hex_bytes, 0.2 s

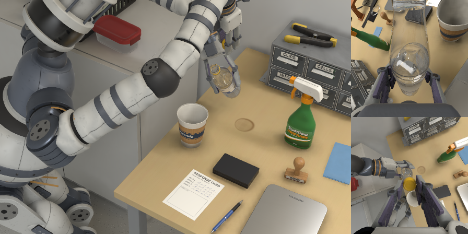R 152 863 1257, 16 93 33, 61 17 -78, 30. L 170 1068 1330, 39 78 -48, -90 43 -4, 57. Camera 1186, 1 67 74, 100 -2 0

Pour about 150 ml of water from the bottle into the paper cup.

7F78047FD800800800D5080F824815840720914998
